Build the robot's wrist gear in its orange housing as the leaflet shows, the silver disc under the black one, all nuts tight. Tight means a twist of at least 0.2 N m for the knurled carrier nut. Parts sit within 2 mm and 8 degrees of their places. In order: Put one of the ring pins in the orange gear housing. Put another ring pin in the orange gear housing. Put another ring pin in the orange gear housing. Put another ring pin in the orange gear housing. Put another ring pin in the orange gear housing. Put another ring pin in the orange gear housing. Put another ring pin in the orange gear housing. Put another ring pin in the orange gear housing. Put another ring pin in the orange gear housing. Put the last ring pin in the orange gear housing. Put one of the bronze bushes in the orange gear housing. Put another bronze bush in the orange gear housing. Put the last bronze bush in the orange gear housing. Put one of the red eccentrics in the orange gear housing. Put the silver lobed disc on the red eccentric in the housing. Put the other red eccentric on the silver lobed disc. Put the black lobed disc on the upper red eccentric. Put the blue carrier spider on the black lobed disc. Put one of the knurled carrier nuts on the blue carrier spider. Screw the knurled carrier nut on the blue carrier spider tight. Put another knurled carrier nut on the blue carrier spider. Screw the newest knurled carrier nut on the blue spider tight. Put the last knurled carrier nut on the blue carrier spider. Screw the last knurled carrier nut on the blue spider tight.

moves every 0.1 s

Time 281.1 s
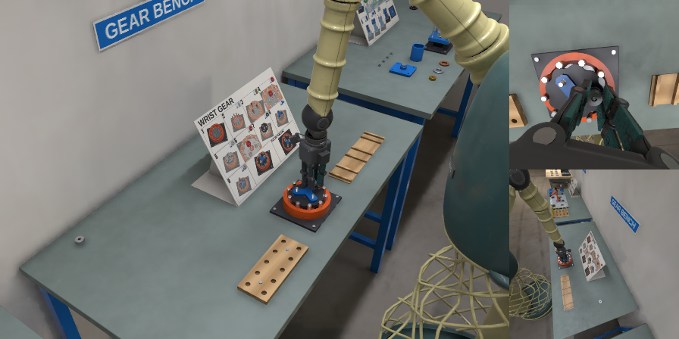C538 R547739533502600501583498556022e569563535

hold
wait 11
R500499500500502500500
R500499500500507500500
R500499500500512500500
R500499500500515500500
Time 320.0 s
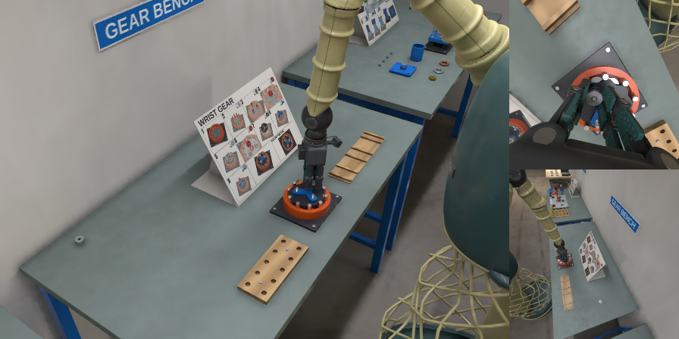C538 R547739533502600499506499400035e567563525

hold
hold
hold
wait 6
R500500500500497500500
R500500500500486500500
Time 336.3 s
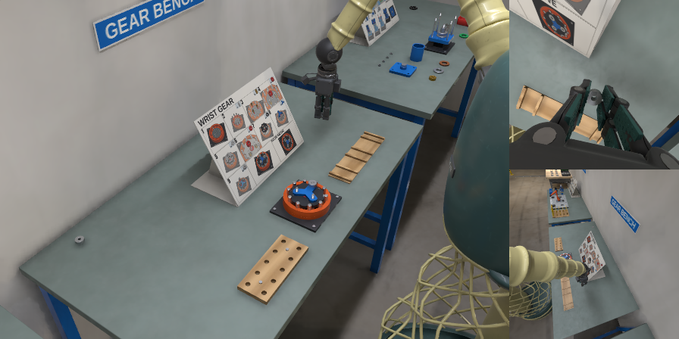C538 R563727611500600501532499595022e627568614

R493498458499491500500
R493498458499490500500e479493484
R493499457500490500500e478494483
R492499457500491500500
R493499457499491500500
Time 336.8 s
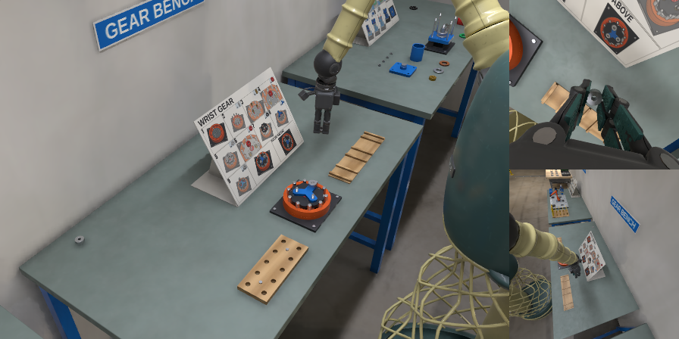C538 R559727588500600501515499599022e614563603

R493500457499491500500
R492500458500490500500e475496477
R492500458500490500500
R493499458499491500500
R494498458499491500500
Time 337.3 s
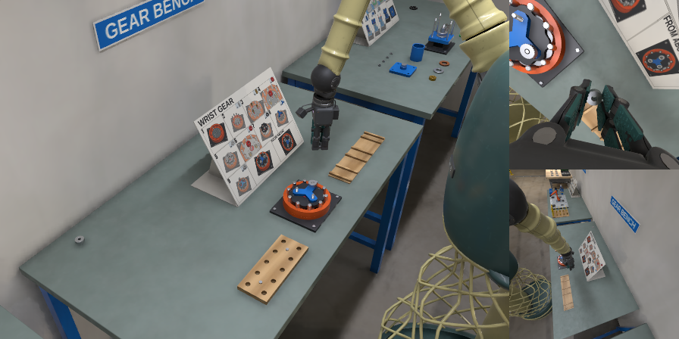C538 R554727565500600501497499600022e600560589

R493498457499490500500e480497476
R492499457499490500500
R492500458500491500500e480500476
R492500458500491500500
R492499458499491500500
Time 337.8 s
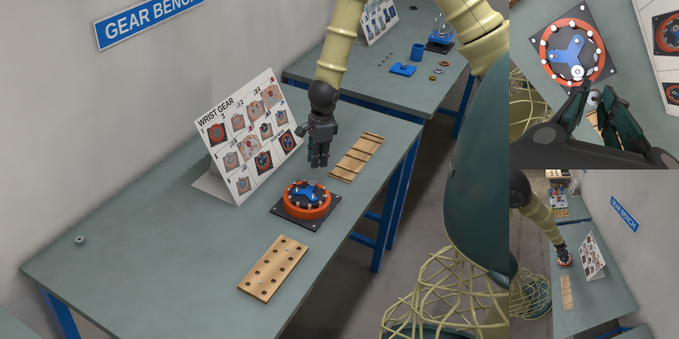C538 R550727542500600501479499598022e588559573

R492500458499491500500
R492501458499490500500e481503474
R492504459499491501500e481505475
R495510470499493501500
R498516483500496500500
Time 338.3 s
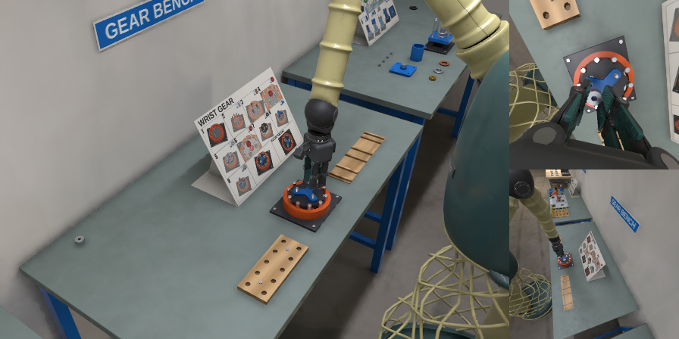C538 R546729520500600501463499593022e577561558

R499515493
R500511498
hold
hold
hold
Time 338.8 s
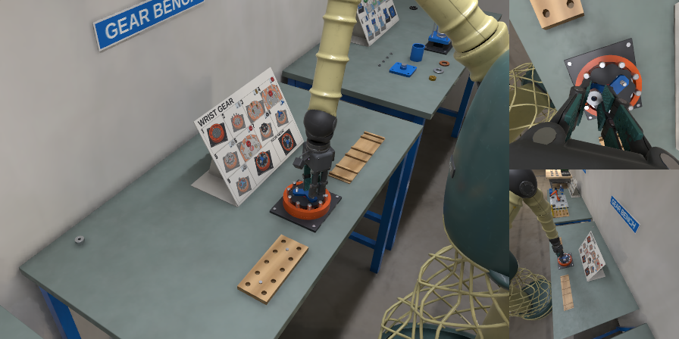C538 R546734519500600501462499593022e572564553

R500500500
hold
hold
R500500500
hold
hold
R500500500
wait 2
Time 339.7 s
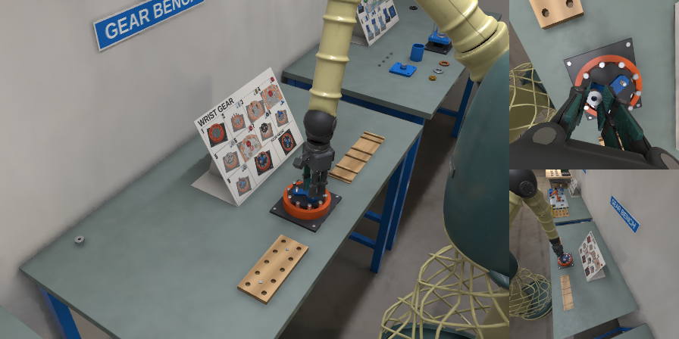C538 R546734519500600501462499593022e572564553

R500500500
R500501500
R500502499
R500502499
R500502500
hold
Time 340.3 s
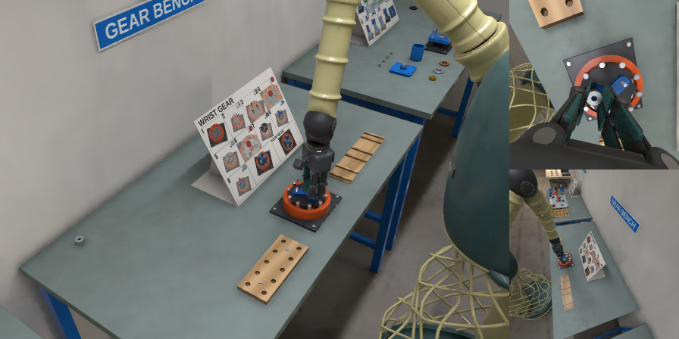C538 R546735519500600501462499593022e571564552

R500501500
R500501499
R500501499
hold
R500501500
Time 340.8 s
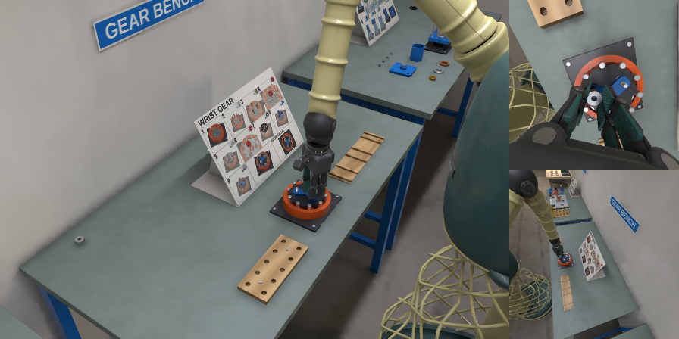C538 R546736519500600501462499593022e571565551

R500502500
R500503500
hold
R500501500
R500501500
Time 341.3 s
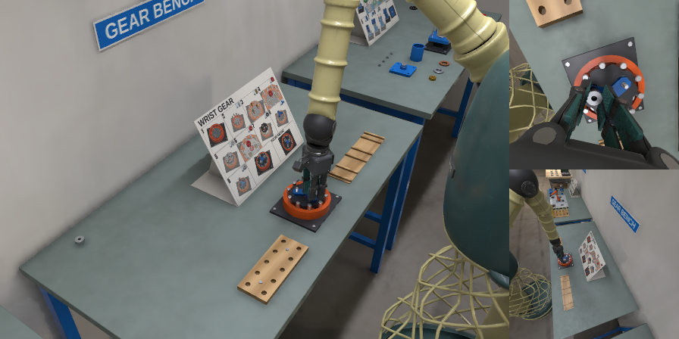C538 R546737519500600501462499593022e570565550

R500501500
R500501500
R500501500
R500500500
hold
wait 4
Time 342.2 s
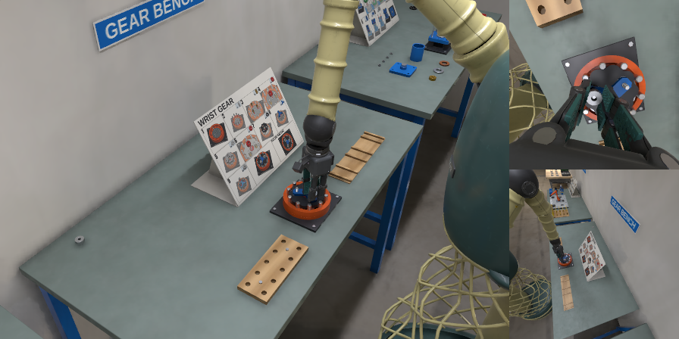C538 R546737519500600501462499593022e569566549

R500500500500500500490
hold
hold
hold
hold
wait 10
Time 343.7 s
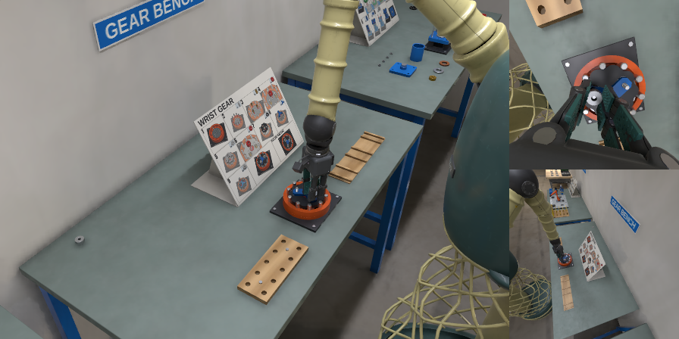C538 R546737519500600501462499593022e569566549

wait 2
R500500500500501500500
R500500500500507500500
R500500500500513500500
R500500500500515500500
R500500500500515500500
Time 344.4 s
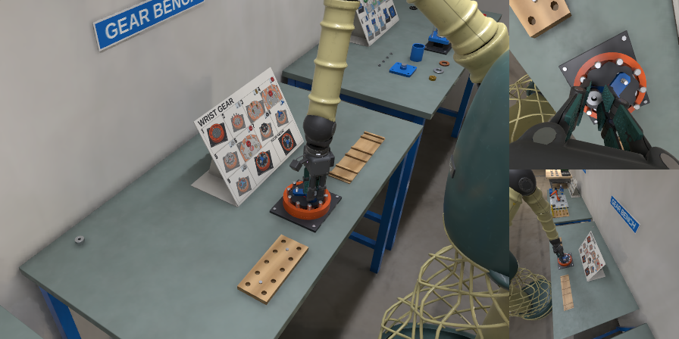C538 R546737519500600501480499598022e569565545

R500500500500515500500
R500500500500515500500
R500500500500515500500
R500500500500516500500
R500500500500516500500
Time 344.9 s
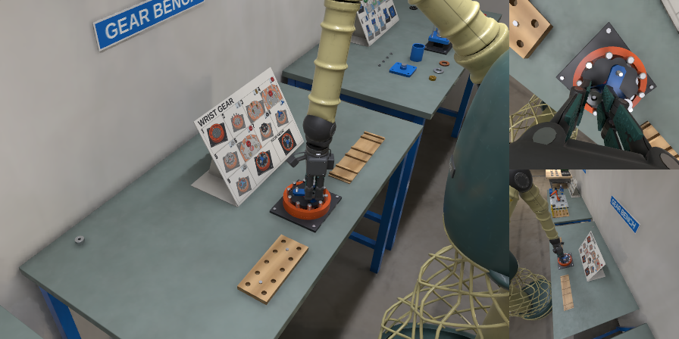C538 R546737519500600501509499600022e569563539

R500500500500515500500
R500500500500515500500
R500500500500515500500
R500500500500515500500
R500500500500515500500
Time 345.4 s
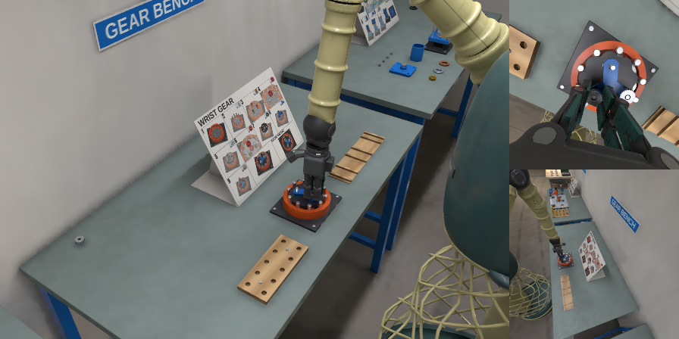C538 R546737519500600501537499593022e568563534

R500500500500515500500
R500500500500515501500
R500500500500515501500
R500500500500514500500
R500500500500508500500
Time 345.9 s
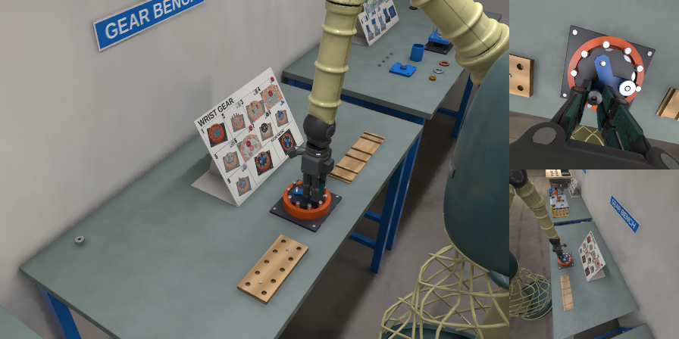C538 R546737519500600500561500580022e568562530

hold
hold
R500500500500503500500
R500500500500515500500
R500500500500527500500
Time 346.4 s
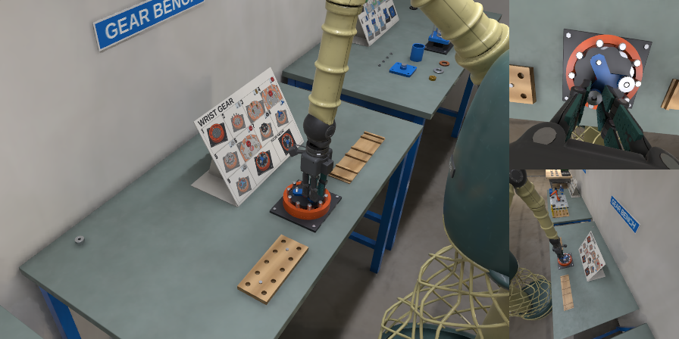C538 R546737519500600500573500569022e568562529

R500500500500532500500
R500500500500532500500
R500500500500532500500
R500500500500532500500
R500500500500533500500
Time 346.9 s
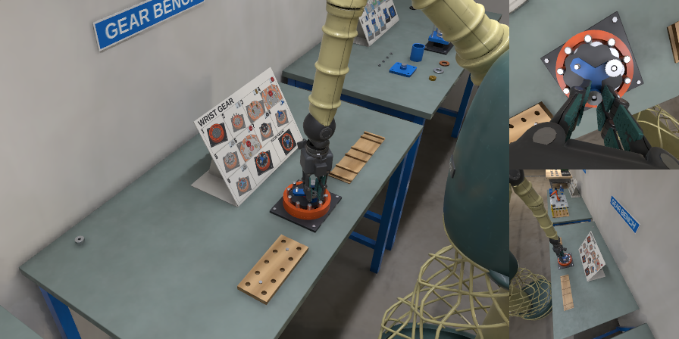C538 R546737519500600500599500514022e568562524

R500500500500533500500
R500500500500532500500
R500500500500532500500
R500500500500533500500
R500500500500532500500
